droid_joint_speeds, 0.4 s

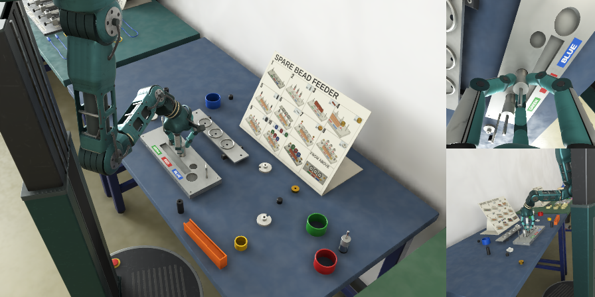R joints -57 -20 117 -29 -65 -133, 252 174 59, 3 2 -100, -96 -26 -3, 19, tips 0 -17 152, 16 9 152, -15 9 152. Torso joints 812. Base. Camera 187 -930 1078, 13 72 -69, 98 -20 -1

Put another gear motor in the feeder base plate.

[0.00, 0.00, 0.02, 0.00, -0.01, -0.01, 0.85, 0.000, -0.043, 0.019, 0.045, 0.034, 0.026, -0.047, 0.034, 0.027, 0.000, 0.000, 0.000, 0.000]
